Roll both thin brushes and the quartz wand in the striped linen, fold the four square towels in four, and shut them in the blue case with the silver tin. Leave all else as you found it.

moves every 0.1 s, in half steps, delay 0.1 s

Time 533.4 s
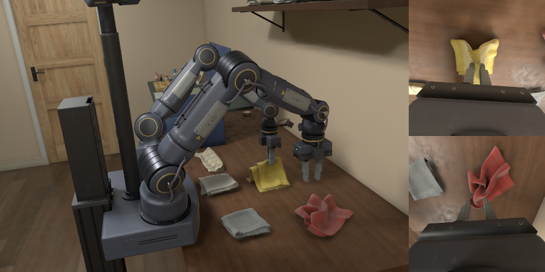C520 R577637513499600500598501521030e518539480 L557653589500600500521500402012e498543598

L495450514
L493456520
L492460527
L490472535
L489480544
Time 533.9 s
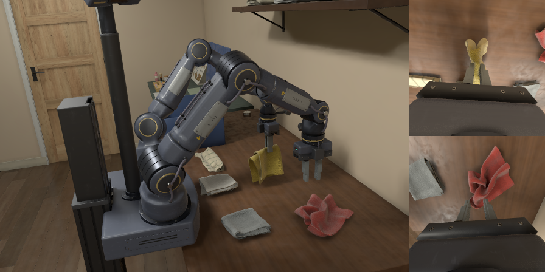C520 R577637513499600500598501521030e518539480 L556641593500600500521500402012e491538600

L488492549
L488498549
L488502549
L487502547
L488500542
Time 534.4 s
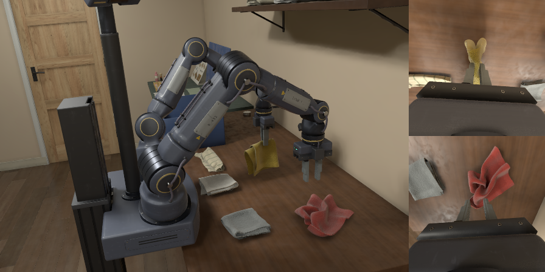C520 R577638513499600500598501521030e518539480 L554639605500600500521500402012e488538605

L490500535
L492500525
L494500516
L496500509
hold
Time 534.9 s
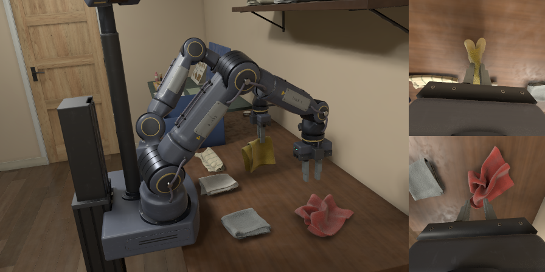C520 R577637513499600500598501521030e518539480 L552640613500600500521500402012e486538608

hold
hold
hold
L498498499
hold
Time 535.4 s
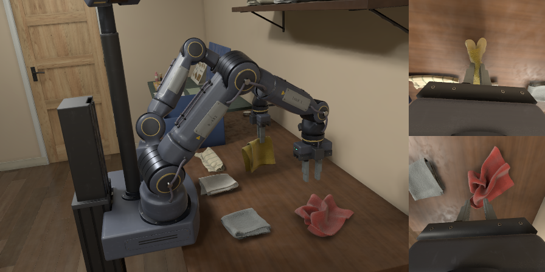C520 R577637513499600500598501521030e518539480 L552640614500600500521500402012e486538608

L497498497
hold
hold
hold
hold
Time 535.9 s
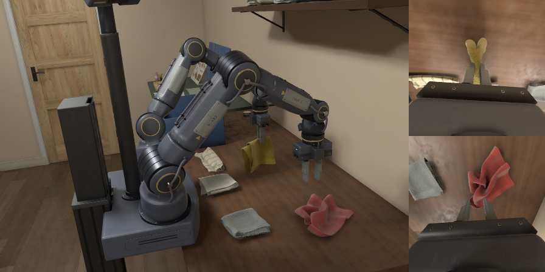C520 R577638513499600500598501521030e518539480 L551640614500600500521500402012e486538608

hold
hold
hold
L498500500498500500500
L497502503496500499500
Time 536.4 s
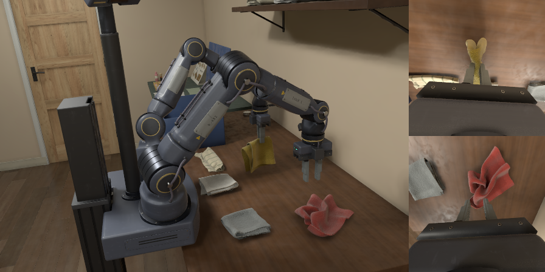C520 R577638513499600500598501521030e518539480 L552640614500600500521500402012e486538608

L498504507495500497500
L498504507493500498500
L496506509489500499500
L497508511487500497500
L497510513486500495500
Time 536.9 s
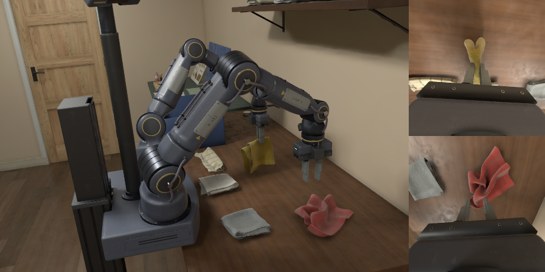C520 R577638513499600500598501521030e518539480 L551641616501600494521494402012e486539611

L497510513488500495500
L495512514489500497500
L495512514487500497500
L494512516487500497500
L492514518487500497500
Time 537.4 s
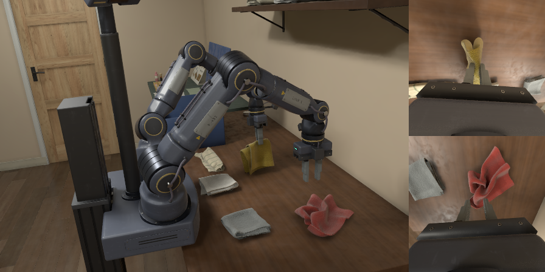C520 R577638513499600500598501521030e518539480 L551645619504598483521482404012e485542618

L493518522487500497500
L494520524489500497500
L494520524489500497500
L494520524489500497500
L491520523487500497500
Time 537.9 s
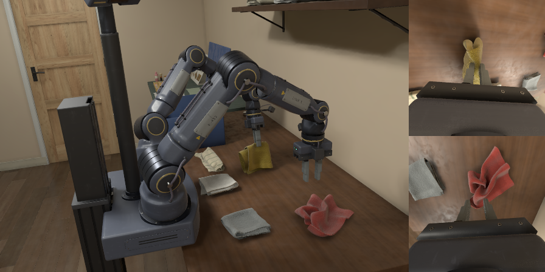C520 R577638513499600500598501521030e518539480 L550650625506596472520471406012e484548625

L491520523487500497500
L492520525489500497500
L492520525489500497500
L492520525489500497500
L494520524489500497500
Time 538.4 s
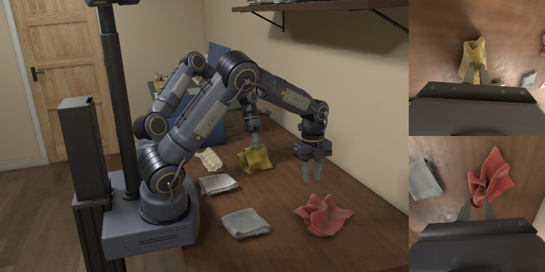C520 R577637513499600500598501521030e518539480 L548655632508592461519461410012e484555632

L494518524489500499500
L492518527489500499500
L492518527491500498500
L492518525491500498500
L492516525491500496500
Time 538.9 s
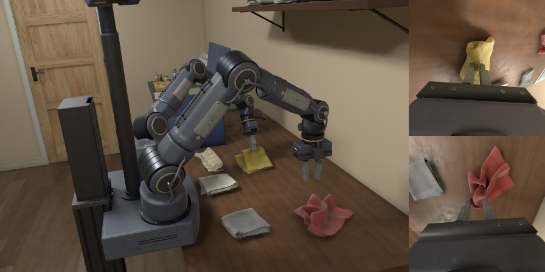C520 R577637513499600500598501521030e518539480 L547661639510588453518452414012e484564639

L490516527491500496500
L492518527491500498500
L492518527491500498500
L492516527491498498500
L490516527
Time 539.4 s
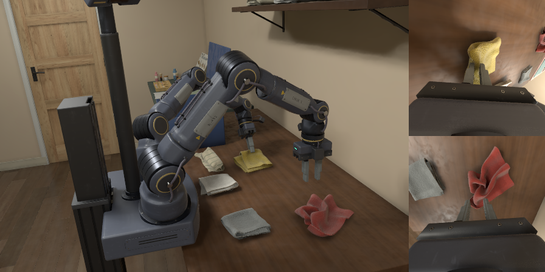C520 R577637513499600500598501521030e518539480 L545666647511583445517444419012e483573644

L492514525498500499500
L495510520
L495506514
L497504511500500500500
hold
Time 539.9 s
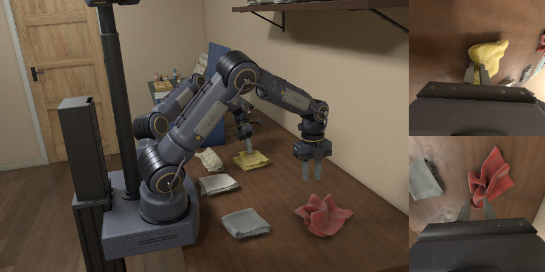C520 R577637513499600500598501521030e518539480 L544670653512581443517442420012e483579647

L498500500
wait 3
L500498498500500500515
L500498498500500500508
hold
L497496497
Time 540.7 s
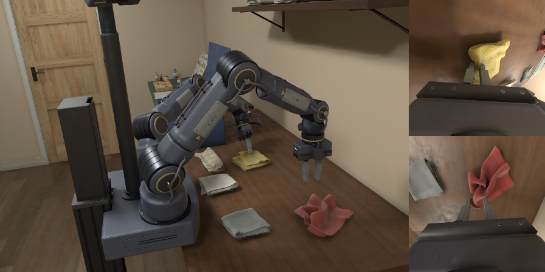C520 R577637513499600500598501521030e518539480 L544670654512581443517442421012e483581647

hold
hold
L500498498500500500512
hold
hold
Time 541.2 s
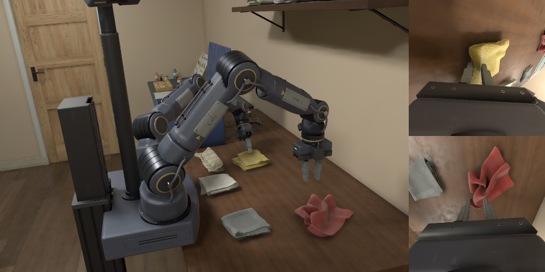C520 R577637513499600500598501521030e518539480 L543670654512581443517441421020e483581647

hold
hold
hold
L498498499500500500512
hold
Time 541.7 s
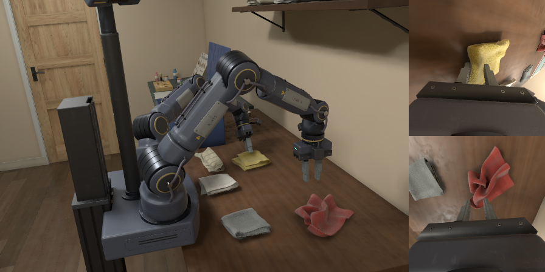C520 R577637513499600500598501521030e518539480 L543670654512581443517441421039e483581647

hold
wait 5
R498500499500504500500 L498492500
R498500500500508500500 L497486505
R497500503500512500500 L497480511
R497502503500518500500 L496476516
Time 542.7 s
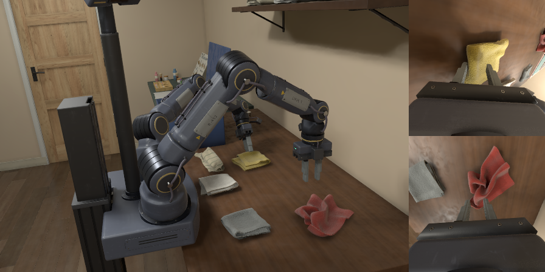C520 R577638514499600500598501518030e518540480 L543668655512581443517441421044e483580647

R495504505500522500500 L496466516502500500500
R496504507500526500500 L497460513504500501500
R495502505500528500500 L501462504509500502500
R495502505500528498503 L504468493513500503500
R494504508501528498500 L506472482516500504500
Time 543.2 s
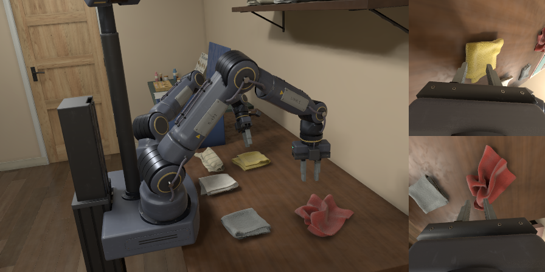C520 R576639516499600500600501495030e518539483 L543660658512583446517445418044e482576646

R494504508502528500500 L507476480517500504500
R495504505500528500500 L507480480515500502500
R496502507500528500503 L509482477515500502503
R494504508500528500495 L509480477516500504500
R495504505500526500500 L507480480517500504500
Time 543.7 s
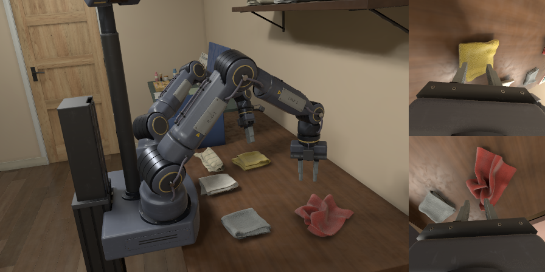C520 R575640518500600500595500470033e517539486 L545655653509591459519458411044e482565640

R496504507500528500500 L507480478517500504500
R495504505500528500505 L507480478515500502503
R493504506500528500514 L509480477515500502495
R494502508500528500500 L509480477516500504500
R496502507500528500500 L512480472515504502500
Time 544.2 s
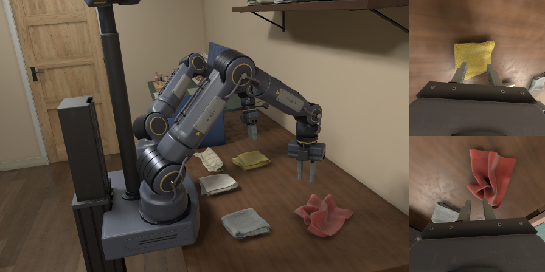C520 R574641520499600500585500447027e517539489 L548650648506596472520472406047e483555633

R496504507500526500500 L514484467513508503505
R496504507500526500500 L515488463511510501500
R496504507500528500492 L517490461508512500500
R496502507500528498500 L517492461506514500500
R494502508500528498492 L518494458506516499500
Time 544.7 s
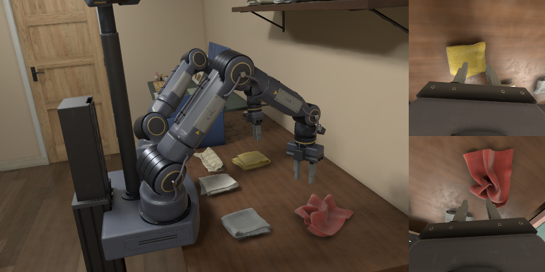C520 R574643523499600500569500427042e516539493 L552647639503598482512482403042e486550626

R493504506500528500500 L516496459504516499500
R494504508502528500492 L518496458504516499500
R496504507500528500500 L519496460504514499500
R496504507500528500500 L519494460506514499500
R496504507500526500500 L517494463506514499500
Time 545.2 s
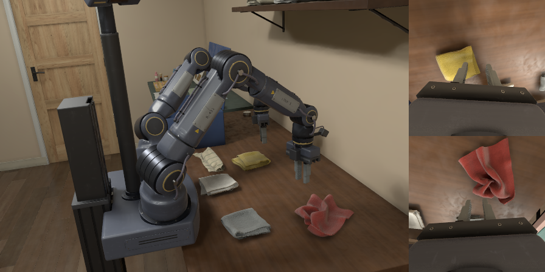C520 R573644525500600500548500412026e515539497 L557647629502599485499485401042e489549621

R495502505500526500500 L519496460504516499503
R496502507500528500500 L518496458504516501500
R494502508500528500500 L517496461506516500500
R494504508500528498500 L519494460506514499496
R494504508500528500503 L519494460504514499500
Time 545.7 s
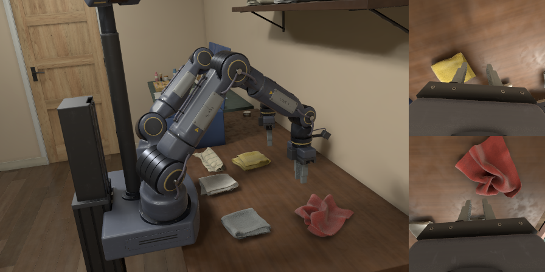C520 R572645527500600500524500403026e514540500 L562646619500600490484490402045e493549616

R496504507500528500500 L519494460504516499500
R496504507502528500500 L518496458504516499506
R494504508502528500500 L517496461504514499500
R494502508500528500503 L519496460506516499500
R496502507500526500495 L519496460506516499500
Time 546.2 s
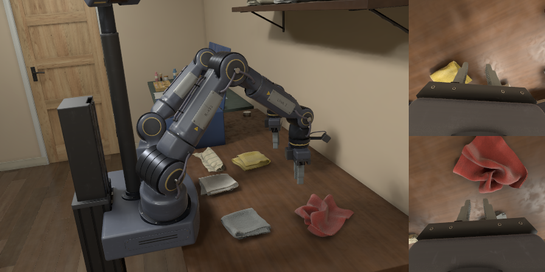C520 R571646530500600500499500400029e513540504 L567645609500600494471494404041e497549611

R496504507500528498500 L518496458504516499500
R496504507500528498500 L519494460504514499500
R494502508500526500505e494506524 L517494463504514499500
R496502507500524500500e495506520 L514496467504512499500
R497502505500520500500 L512496472504510499500
